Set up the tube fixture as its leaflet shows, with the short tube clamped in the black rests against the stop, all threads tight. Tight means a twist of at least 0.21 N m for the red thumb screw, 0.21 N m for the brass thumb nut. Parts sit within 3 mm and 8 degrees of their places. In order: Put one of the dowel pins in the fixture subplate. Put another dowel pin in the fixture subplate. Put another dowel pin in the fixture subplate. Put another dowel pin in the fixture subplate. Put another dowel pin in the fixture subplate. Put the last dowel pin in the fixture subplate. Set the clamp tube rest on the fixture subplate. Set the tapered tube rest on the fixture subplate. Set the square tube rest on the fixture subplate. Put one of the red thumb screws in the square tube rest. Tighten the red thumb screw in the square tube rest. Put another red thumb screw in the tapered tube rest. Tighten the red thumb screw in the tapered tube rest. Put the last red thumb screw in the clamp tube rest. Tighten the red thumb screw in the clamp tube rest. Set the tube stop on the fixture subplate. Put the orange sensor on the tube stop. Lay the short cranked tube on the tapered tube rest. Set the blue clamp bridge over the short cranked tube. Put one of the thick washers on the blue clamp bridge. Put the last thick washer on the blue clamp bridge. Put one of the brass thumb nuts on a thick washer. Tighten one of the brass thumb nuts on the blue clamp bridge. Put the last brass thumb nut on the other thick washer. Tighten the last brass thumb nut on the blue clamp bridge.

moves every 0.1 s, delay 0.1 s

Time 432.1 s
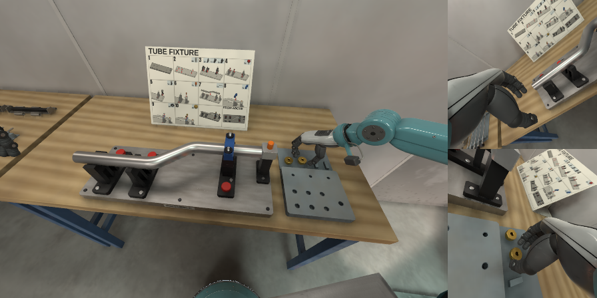C549 R568614343500600500432500573032t515523624i521571625m504570625e628547271 L397560298500600500498500400051t515486625i524420626m507421625e365536213

Rt500504500i500496500m500496500
Ri500496500m500496500
Rt500504500i500496500m500496500
Rt500504500i500496500m500496500
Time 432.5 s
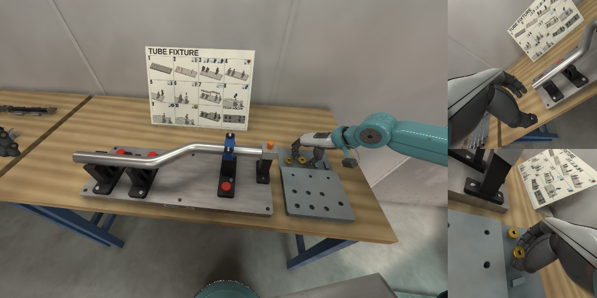C549 R568615343500600500432500573025t515526624i521567625m504566625e628547271 L397560298500600500498500400051t515486625i524420626m507421625e365536213

Rt500499500i500496500m500495500
Rt500501500i500499500m499500500
Rt500505499i500498500m500500499
R500498500t501511498i500497499m500500499 L501500501500502500500t500495500i500503500m500503500
R499485500t501512497i500494498m500497499 L504498505499508500500t500493500i500506500m500505500
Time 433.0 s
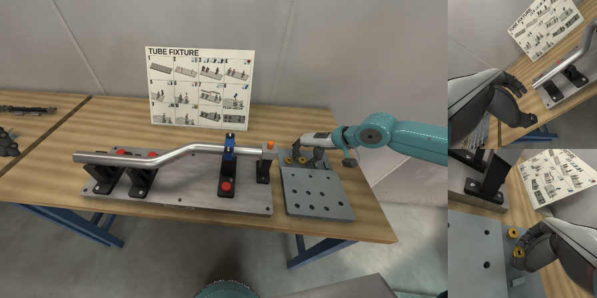C549 R569615343500600500432500573022t515527625i521565626m504564625e628547271 L397560298500600500498500400050t515486625i524420626m507421625e365536213

R497470500 L507496509498515500500t500493500m500505500
R488458499i499492498m500495499 L510498512498519500500t500495500i500507500m500505500
R478453499 L511502513498519500500t500496500m500505500
R469454498 L511505513498519500500t500495499i500504499m500503499
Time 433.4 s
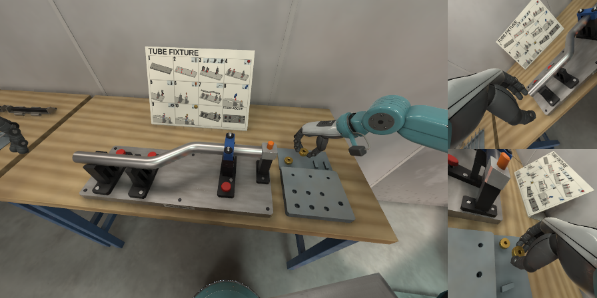C549 R565601343500600501432500573020t516529624i521565625m504563625e628545271 L401559302499600498476498403036t515478625i524428626m507427625e364535218

R463458498 L511506513498519501500t500498500m500502500
R458463497 L511506513498519501500m500501500
R454467497 L511506513498519501500
R451470497 L511507512499519501500e502494521
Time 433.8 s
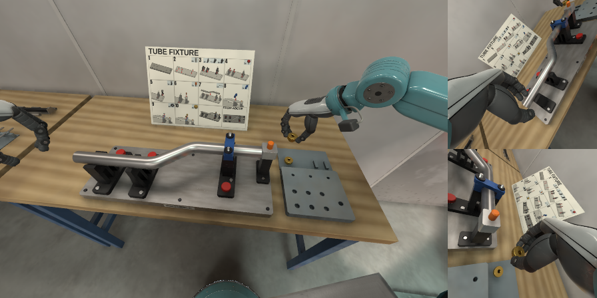C549 R549583342500600501432500573020t515528624i521564625m504563625e624544279 L405561308497600495450494414030t515476625i524431625m506430625e365533227

R450473497500499500500 L511507512499519501500
R448477497 L511507512499519501500
R447481497e461493537 L511509512498519501500
R446486497e458492534 L511508512499519502500e506496523
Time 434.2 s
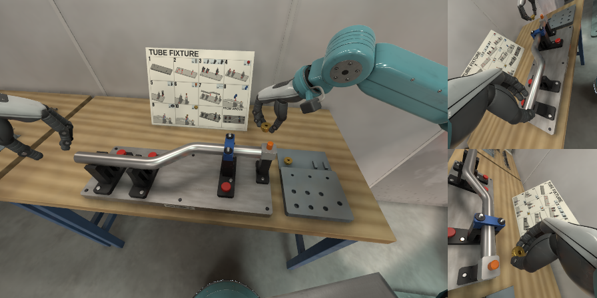C549 R526573341500600500431500573020t515528624i521564625m504563625e611544296 L410565313494600494427491432030t515476625i524431625m506430625e366532237

R447492497e456494530 L510508511499519502500
R457504496 L510507511499519502500
R471514497 L510510511499519502500
R487512499 L511510511500519502500
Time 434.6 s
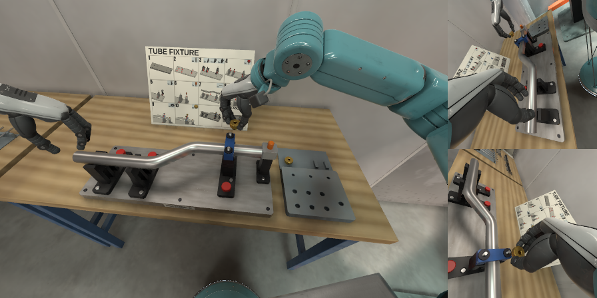C549 R506571339501600500432500573020t515528624i521564625m504563625e594541308 L415568318489599494411488456030t515476625i524431625m506430625e369530247

R497504500 L511510510499519502500
R500500500 L510510510499519502500
L509511510500519502500e512499523
L508513509500519502500
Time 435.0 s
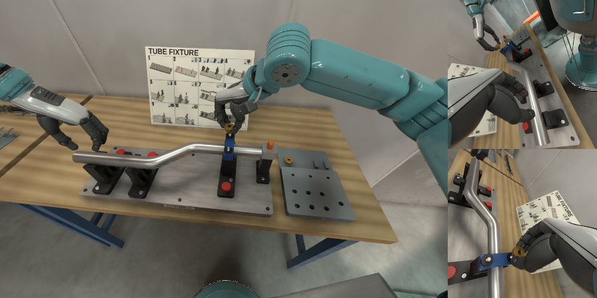C549 R504574340500600501432500573020t515528624i521564625m504563625e591542310 L419573322485599497403485483030t515476625i524431625m506430625e373531258

L506513507500517502500
L504509503500510501500
hold
hold
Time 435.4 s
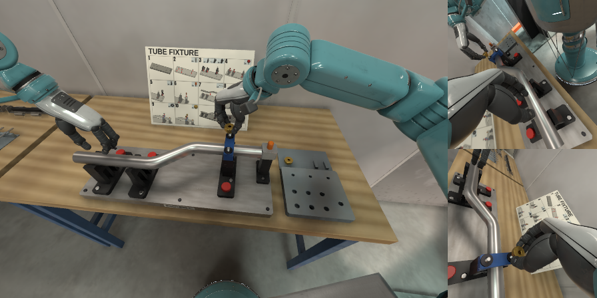C549 R504574340500600501431500573020t515528624i521564625m504563625e591542309 L421577325483599500401483503030t515476625i524431625m506430625e378532264

hold
R501502500501500501500 L500507500500500501500
R502504500502500501500 L500513499
R502505500 L500514499
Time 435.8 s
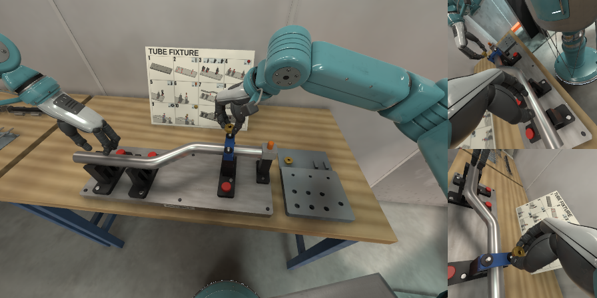C549 R504575340499600502431498573020t515528624i521564625m504563625e592543309 L421580325482598500402482503030t515476625i524431625m506430625e377533265

R501505500 L499511500
R500504500 L500507500
Li500499501
hold
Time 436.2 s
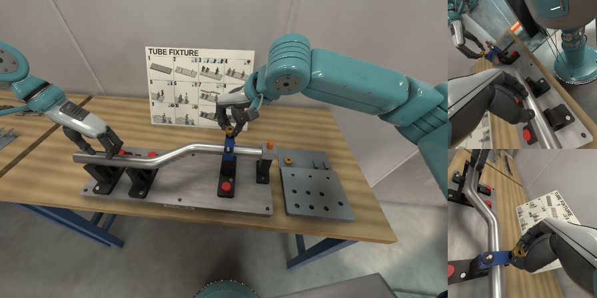C549 R505576340499600503431498573020t515529624i521565626m504563625e592544309 L421582325483598501402483503029t515476625i524432624m506431625e377534265

hold
R499500500500503500500t500511497 Li500497501
R499500500500509500500
R500500500499524500500 Li501496501
R500500500499539501500
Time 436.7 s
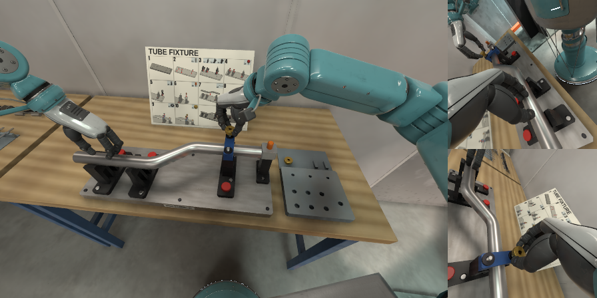C549 R505576340499600503436498577020t514529624i521565626m504563625e591544309 L421582325483599501402483503029t515476625i523433625m506431625e377534265

R500500500500547501500 Li501495502
R500500500500549501500e461487513 Li501495501
R499500500499549500500e460470511
R499500500499549500500t502510498i500491498m501495498e459458507 Li500494501
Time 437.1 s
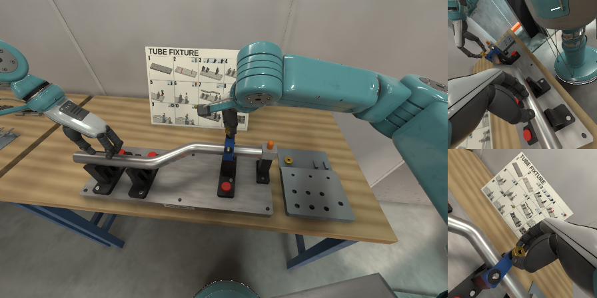C549 R505576340499600502503498600020t514529624i521565626m504564625e575538315 L421582325483599501401483503030t515476625i524433625m506431625e377534264

R500500499500549500500e458455502
R500500499500549500500i499491497e458457497 L499504500
R500500499499549500500t501509498i499492497e459461493 Li501493501
R500500499499549501500t501508498e460466490 Le500500500
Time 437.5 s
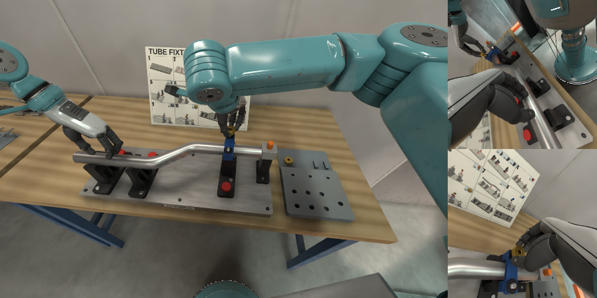C549 R505576340499600502561499579020t515529624i522565626m504564625e562524316 L421582325483599501402483503030t515476625i524432625m506431625e377534264

R500500499500549501500t500507498i499493498e461470487
R499500499500546501500t500506499i499494499m500497499e464476486
R499500499500532501500t500503500i500498500m500499500e476486490
R499500499499512500500t499500500i500501500m500501500e488490493 Li500493502
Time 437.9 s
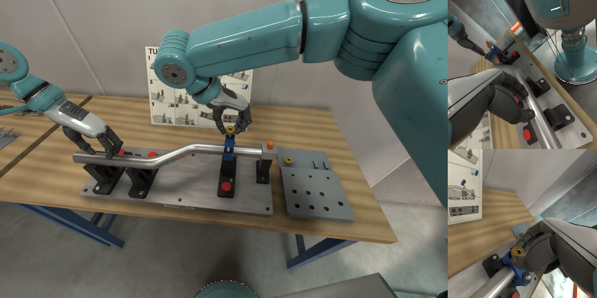C549 R505576340499600503598500520021t516528624i521565625m504563625e546511311 L421582325483599501402483503030t515476625i524432625m506431625e377534264

R499500500499483500500t500499500i500501500m500502500e502485494
R499500500500459499500t500499500i500502500m500503500
R500500500501448499500t500498500i500502500m500503500
R500500501500446499500t500495500i500504500m500505500 Li501492501
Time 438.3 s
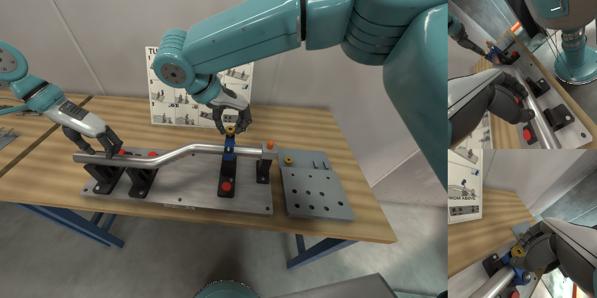C549 R505576340500600502593499537024t516527625i522568626m504566625e546505309 L421582325483599501401483503030t515476625i523432625m506431625e377534265

R500500501500446499500i500504499
R500500500500446499500t499497500i500502500
R500500500500446499500e549499496 Li502492501
R500501501500447499500
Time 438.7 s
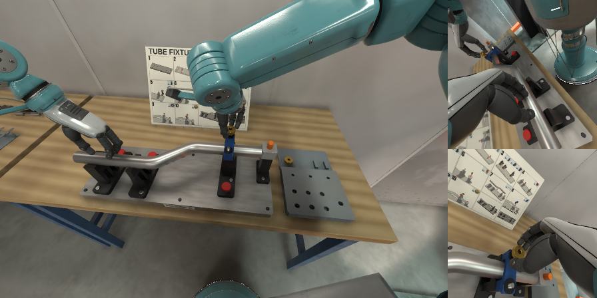C549 R505576340500600502537498593033t516523625i522572625m504570625e563502308 L421582325483599501401483503030t515476625i523431625m506431625e377534265

R500501501500447499500
R501501501500447499500e547513492
R501500501500452500500
R500500501499457500500
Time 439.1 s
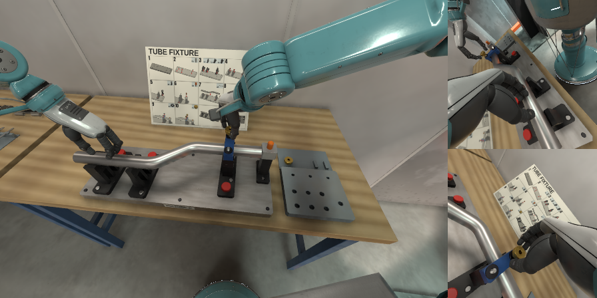C549 R505576340500600503459498591033t515523625i522571626m504570625e584506305 L421582325483599501402483503030t515476625i524431625m506431625e377534264

R500501502499461499500 Li501491502
R500500502500463500500
R500500502500464500500e509527506
R500500502500463499500
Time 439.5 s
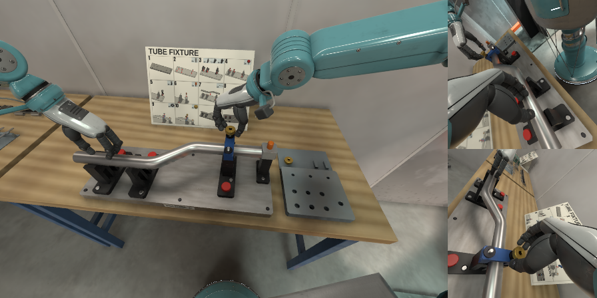C549 R505576340500600502411498546033t515523625i522571626m504570625e594515305 L421582325483599501401483503030t515476625i524431626m506431625e377534265

R501501501500459499500 Li500492501
R500501501500456499500
R500501501500453499500
R499501501501449499500
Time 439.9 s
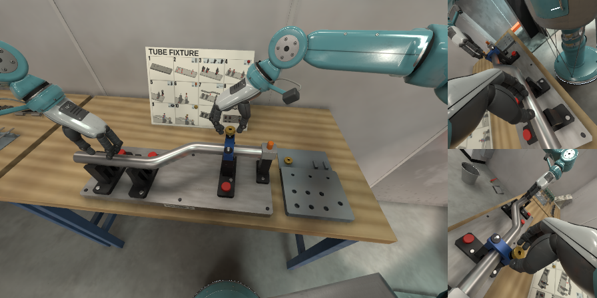C549 R505576340500600502400500495033t515523625i522571626m504571625e591525309 L421582325483599501402483503030t515476625i524431626m506431625e377534265

R499501500501446499500e455510516
R499501500501445498500
R499500501501445498500
R499501501501447498500e443500505
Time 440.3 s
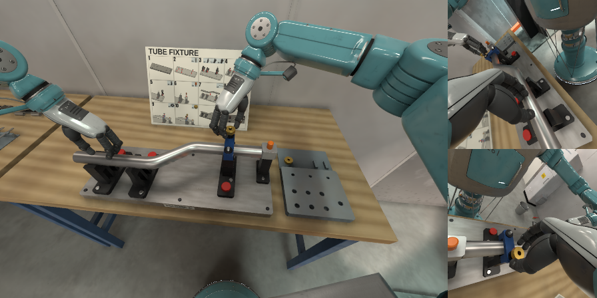C549 R505576340499600502433501426033t515523625i522571626m504571625e573531315 L421582325483599501402483503030t515476625i524431626m506431625e377534265

R500500501501464498500
R500500501501485498500
hold
hold
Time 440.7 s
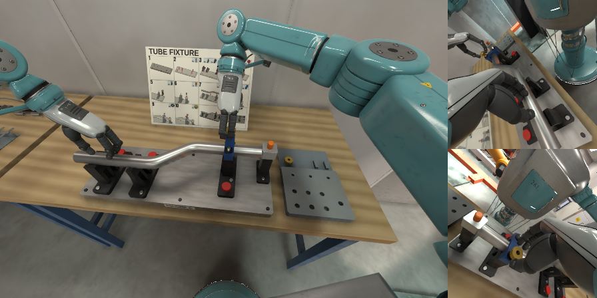C549 R505576340498600502479501402033t515523625i522571626m504571625e558531317 L421582325483599501401483503031t515476625i524430626m506431625e377534265

R500500501 Li501492501
hold
hold
R500501502
